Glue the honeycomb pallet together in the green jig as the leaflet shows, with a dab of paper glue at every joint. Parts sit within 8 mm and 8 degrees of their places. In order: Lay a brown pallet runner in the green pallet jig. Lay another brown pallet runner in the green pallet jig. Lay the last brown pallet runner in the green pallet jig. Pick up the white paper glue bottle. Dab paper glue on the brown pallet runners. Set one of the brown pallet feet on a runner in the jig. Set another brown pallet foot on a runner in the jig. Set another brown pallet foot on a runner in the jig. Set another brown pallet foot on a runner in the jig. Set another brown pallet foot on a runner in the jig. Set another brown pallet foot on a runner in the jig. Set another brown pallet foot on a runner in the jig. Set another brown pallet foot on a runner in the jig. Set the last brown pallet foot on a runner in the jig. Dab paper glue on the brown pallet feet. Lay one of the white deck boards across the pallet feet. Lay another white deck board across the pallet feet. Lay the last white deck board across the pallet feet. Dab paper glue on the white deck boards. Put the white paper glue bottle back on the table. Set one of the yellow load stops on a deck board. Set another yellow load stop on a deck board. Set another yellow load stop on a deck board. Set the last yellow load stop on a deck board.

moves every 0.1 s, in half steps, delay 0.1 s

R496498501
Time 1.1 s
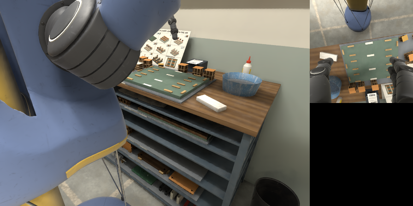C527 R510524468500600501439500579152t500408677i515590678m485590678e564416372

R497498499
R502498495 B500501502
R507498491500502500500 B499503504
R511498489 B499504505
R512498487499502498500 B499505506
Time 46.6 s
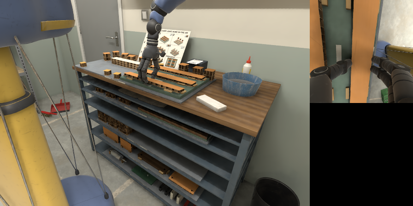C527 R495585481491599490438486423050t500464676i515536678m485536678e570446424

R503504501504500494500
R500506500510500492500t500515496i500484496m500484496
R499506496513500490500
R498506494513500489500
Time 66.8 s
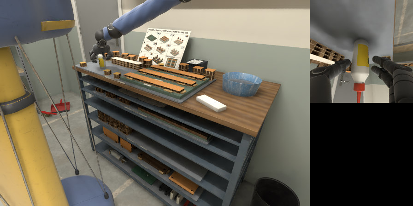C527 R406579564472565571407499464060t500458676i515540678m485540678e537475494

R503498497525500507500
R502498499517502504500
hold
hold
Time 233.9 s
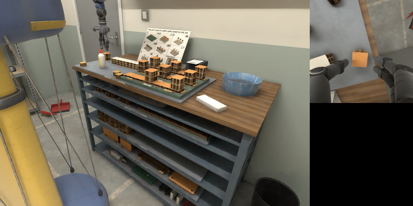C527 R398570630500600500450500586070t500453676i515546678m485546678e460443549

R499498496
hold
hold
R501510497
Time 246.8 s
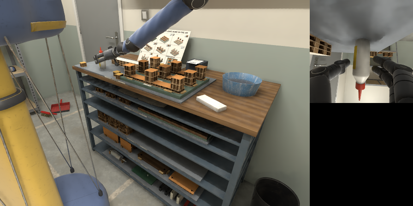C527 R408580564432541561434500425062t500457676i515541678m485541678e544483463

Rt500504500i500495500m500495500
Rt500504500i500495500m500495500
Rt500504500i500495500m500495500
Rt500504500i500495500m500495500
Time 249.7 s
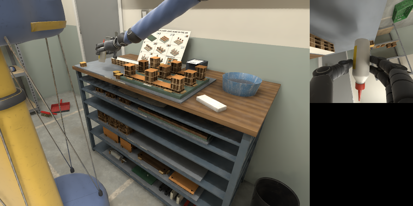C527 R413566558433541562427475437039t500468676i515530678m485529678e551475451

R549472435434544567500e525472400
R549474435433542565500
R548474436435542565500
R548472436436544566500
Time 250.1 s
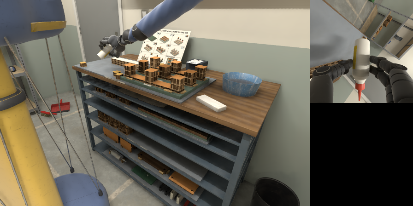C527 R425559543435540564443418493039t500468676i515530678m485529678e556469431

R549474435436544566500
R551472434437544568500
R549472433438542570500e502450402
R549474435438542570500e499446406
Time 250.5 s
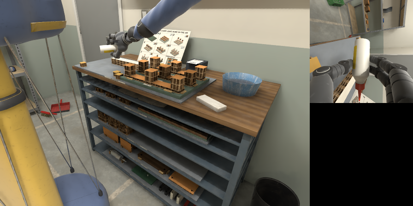C527 R436554530437540567492411545039t500468676i515530678m485529678e559461409

R550474437438544570500
R548478436439542568500
R543482440443538563500
R528504461463526543500
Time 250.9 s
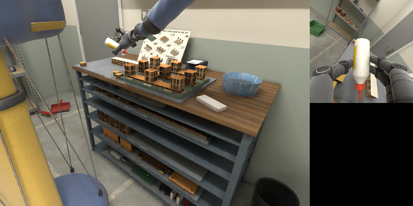C527 R447549516439539569548449571039t500468676i515530678m485529678e558451390

R511524485484512519500
R501526497
R498510501
hold
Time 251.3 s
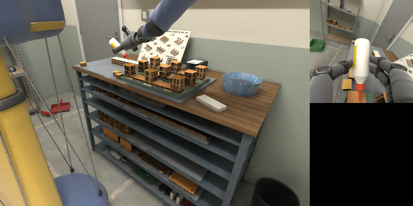C527 R452552511440539570565473571039t500468676i515530678m485529678e557449385

hold
hold
R497498499
hold
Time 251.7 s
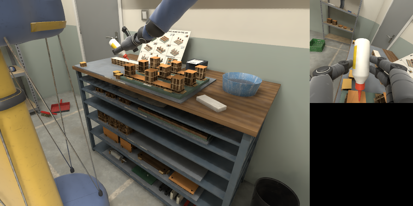C527 R452552511440539570565473571039t500468676i515530678m485529678e557449385

hold
hold
R496498500
hold
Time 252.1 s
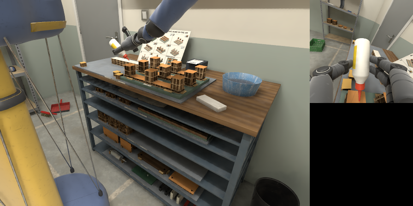C527 R452553511440539570565473571039t500468676i515530678m485529678e557449385

hold
hold
R497510499
R496524500
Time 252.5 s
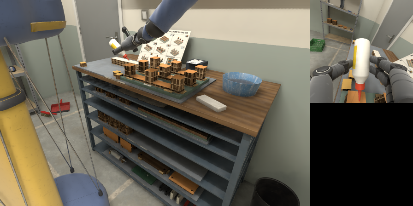C527 R451553512440539570565473571039t500468676i515530678m485529678e557449386

R496526500
R497516499
R497506497
hold
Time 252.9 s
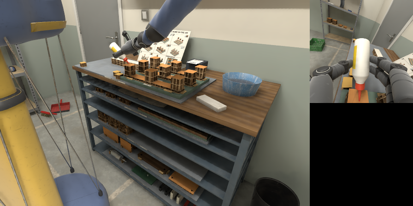C527 R451558512440539570565473571039t500468676i515530678m485529678e557452389

hold
R497498499
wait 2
R497500499
hold
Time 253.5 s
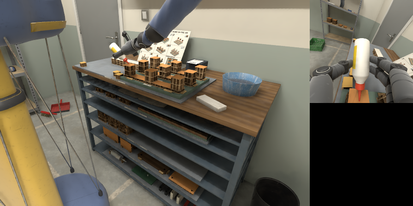C527 R451558512440539570565473571039t500468676i515530678m485529678e558452389

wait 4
R497496497
hold
hold
hold
R500480500
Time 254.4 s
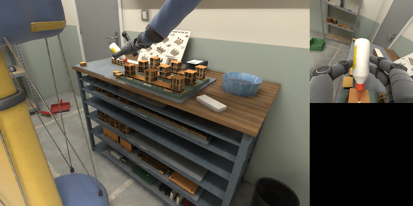C527 R451558511440539570565473571039t500468676i515530678m485529678e558452389

R506466509
R529466536
R552474565
R567488583
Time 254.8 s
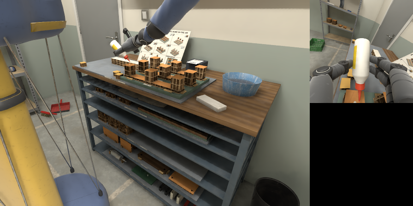C527 R454554514440539570565473571039t500468676i515530678m485529678e557450387

R569498587
R557512572
R540522551500500500500e505512539
R520524524
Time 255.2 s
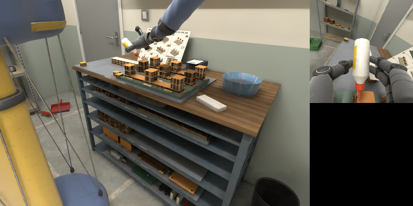C527 R468554532440539570565473571039t500468676i515530678m485529678e558452393

R505518507
R497510497
hold
hold
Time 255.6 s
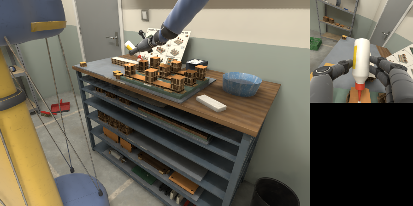C527 R470558535439539569565474571039t500468676i515530678m485529678e559454398

R500480500
R506466509
R527464536
R551476564
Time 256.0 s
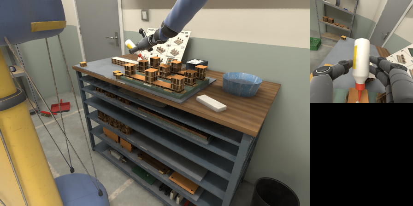C527 R471555536440539570565473571039t500468676i515530678m485529678e559452397

R567488583
R569498587
R559512571e503512555
R541522548
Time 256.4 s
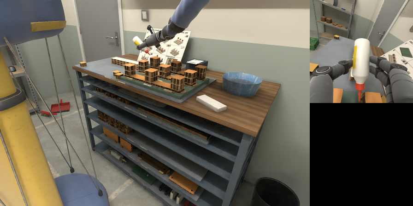C527 R484553552439539569565474571039t500468676i515530678m485529678e559454404

R520522524
R504518505
R497510499
hold
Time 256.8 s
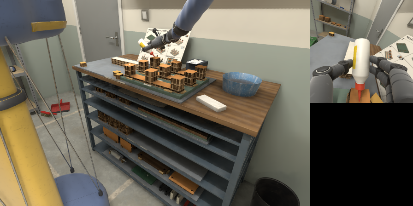C527 R490558558439539569565474572039t500468676i515530678m485529678e559456410

hold
hold
R500480496
R506464489
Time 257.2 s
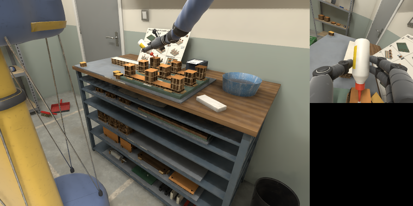C527 R490559559440539570565473571039t500468676i515530678m485529678e559456411

R534462467
R563474443
R583486428
R588492424
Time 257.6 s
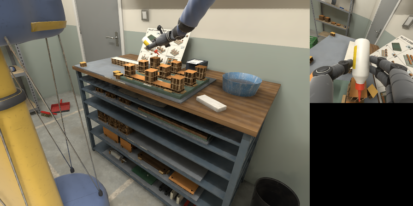C527 R499553551440539570565473571039t500468676i515530678m485529678e559452401

R590498423
R585502427
R569514440
R548524459
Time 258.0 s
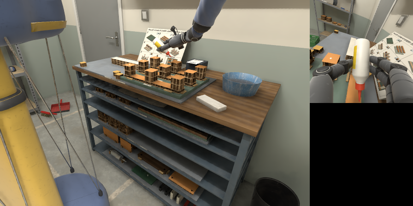C527 R518553535440539570565473571039t500468676i515530678m485529678e558447387

R523526478
R508520493
hold
R495500498
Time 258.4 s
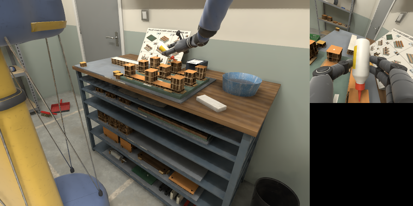C527 R523559531440539570565473571039t500468676i515530678m485529678e557447386

hold
hold
R497480497
R489466489
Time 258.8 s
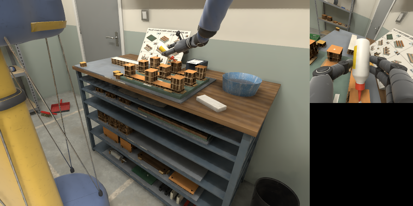C527 R523558531440539570565473571039t500468676i515530678m485529678e557447386

R466464462
R440474431
R427484413
R426494411
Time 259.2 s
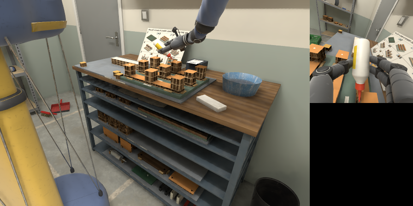C527 R515553522440539570565473571039t500468676i515530678m485529678e556442378

R439512427
R456526449
R475528475
R490522491
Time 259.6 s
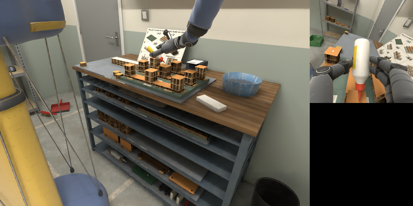C527 R504556508440539570565473571039t500468676i515530678m485529678e553438370

hold
R497500497
hold
hold
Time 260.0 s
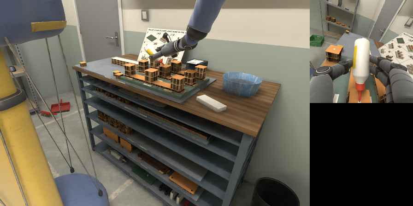C527 R504559508440539570565473571039t500468676i515530678m485529678e554439371

R495480498
R489466489
R467464461
R442474430e477480438
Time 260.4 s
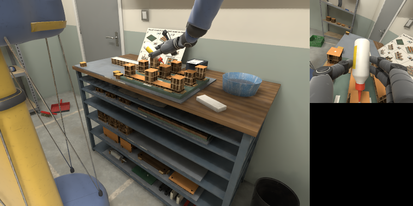C527 R502555506440539570565473571039t500468676i515530678m485529678e553437369

R427486415e474480435
R422496408503500501500
R435512423
R456524449
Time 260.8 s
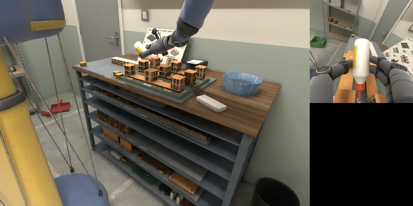C527 R488553489440539570565473571039t500468676i515530678m485529678e548432357

R477526475
R489522489
hold
R497502499
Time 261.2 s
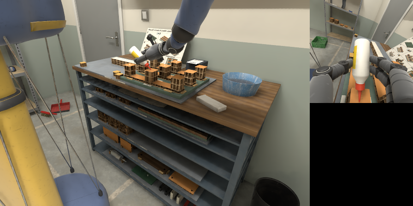C527 R484559484440538570565473571039t500468676i515530678m485529678e549433359

hold
hold
R499480498
R508466493
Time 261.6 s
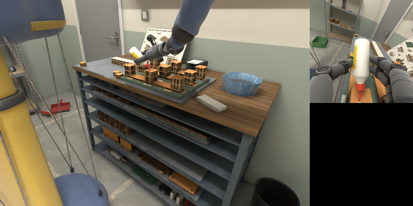C527 R484559484440538570565473571039t500468676i515530678m485529678e549433359

R535464469
R563474443e467462440
R583486426e467466444
R588494424e472474457
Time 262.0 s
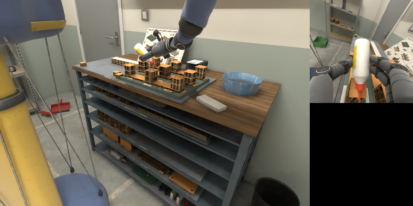C527 R494553476440539570565473571039t500468676i515530678m485529678e544427350

R592498422
R586502429
R570514442
R548526459m500487496
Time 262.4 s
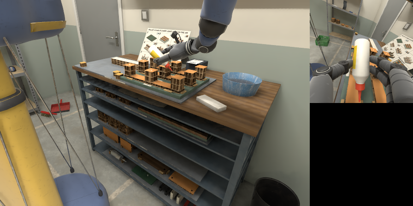C527 R513553461440539570565473571039t500468676i515530678m485529678e539420342

R523528478
R505520491
R498510501
R496502501
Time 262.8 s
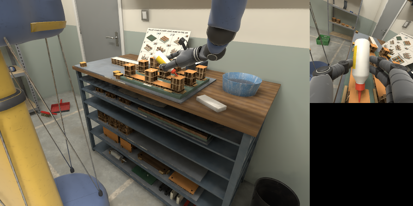C527 R518559457439538570565473571039t500468676i515530678m485529678e540422343

hold
hold
R501480502
R506466509
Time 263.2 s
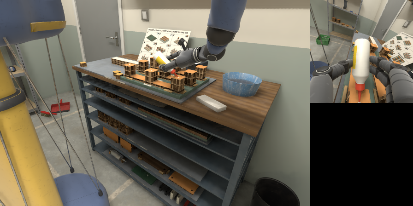C527 R518559457439538570565473571039t500468676i515530678m485529678e540422344

R527464536
R552474565
R569488587
R572500588501500502500
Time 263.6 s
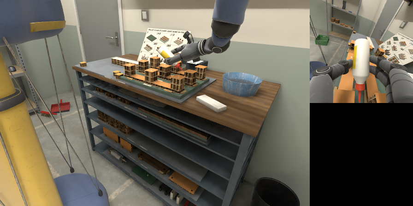C527 R525553466439539570565473571039t500468676i515530678m485529678e540422344

R557512574
R540522553
R519524527
R503518507
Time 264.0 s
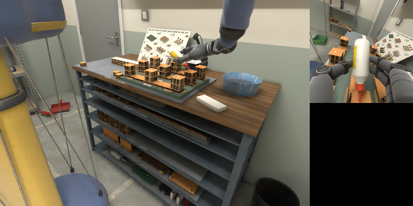C527 R537557480439538569565474571039t500468676i515530678m485529678e547430354

R497508497
hold
hold
hold
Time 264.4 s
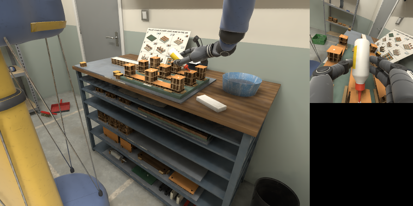C527 R537559480439538570565473571039t500468676i515530678m485529678e548432357

hold
R498480501
R506464509e495502487
R527462535502500499500
R551474564
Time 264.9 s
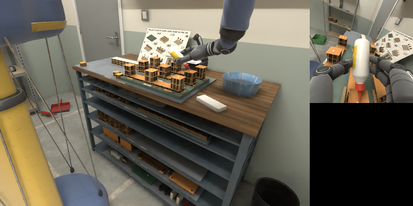C527 R538556481439538570565474571039t500468676i515530678m485529678e547431355

R568488585
R572498590501500502500
R557512574
R540524551
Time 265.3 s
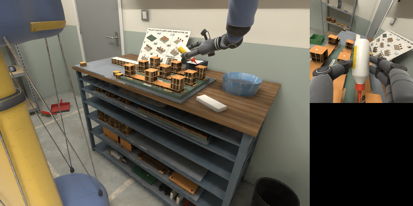C527 R551553497439537570565473571039t500468676i515530678m485529678e551437365

R519524525
R505518507
R497508497
hold
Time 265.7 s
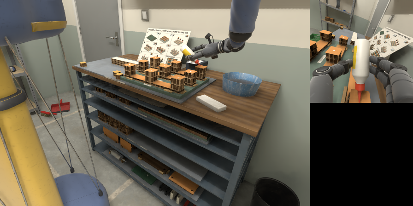C527 R557558504438536570565473571039t500468676i515530678m485529678e555442374

hold
hold
R497476499
R490456502503498497500
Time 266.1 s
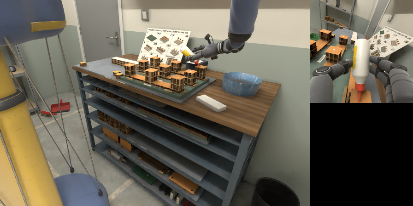C527 R556559504439537570565473571039t500468676i515530678m485529678e555442374

R455452516517486483500
R412464533530474468500
R383482547540466460500
R380496550544462459500
